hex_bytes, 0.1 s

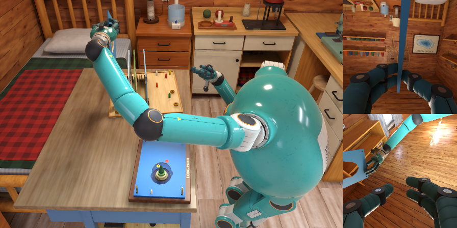R 121 644 1135, -51 -60 -62, 84 -18 -51, 20, tips 0 -19 145, 12 18 146, -12 18 147. L -237 409 1063, -2 1 100, -100 0 -2, 0, tips 0 8 144, 12 -7 145, -12 -8 146. Base. Camera 1765, 0 62 78, 100 0 0

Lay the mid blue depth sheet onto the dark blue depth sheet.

800800800800800800D7D80080080080080080080080080075E73173F856802804FFF800800800800800800800800800800800800
